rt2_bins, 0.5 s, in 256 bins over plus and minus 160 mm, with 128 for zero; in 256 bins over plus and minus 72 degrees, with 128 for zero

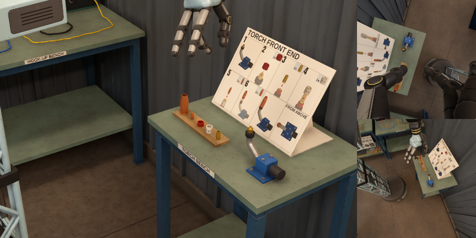R 549 -254 1257, 2 -29 -96, -100 -8 0, 40, tips 0 -35 176, 30 125 157, 0 28 178, -30 125 157. Base. Camera -516 -1256 1880, 59 63 -51, 74 -68 1

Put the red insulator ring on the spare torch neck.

0 183 202 133 129 128 157 200 128 126 128 128 128 128 128 128 128 128 128 128 128 128 128
